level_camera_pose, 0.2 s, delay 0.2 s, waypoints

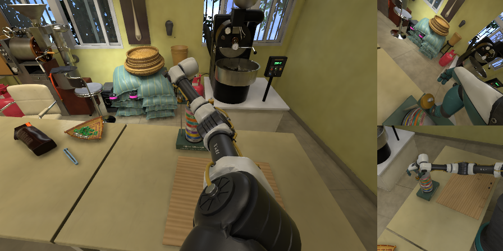R -33 421 794, -1 100 7, -17 -7 98, 65, tips 14 5 124, 24 84 125, 7 84 125, -10 40 66, -21 39 60. Base. Head -62 38. Camera 748, 0 63 78, 100 0 0
R492605449499600507483493598065t500500500i500500500m500500500r500500500l500500500 B500500500 E500500

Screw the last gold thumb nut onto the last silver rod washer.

R490605446499600506484493598060t505505501l501500500 B501500500 E501500
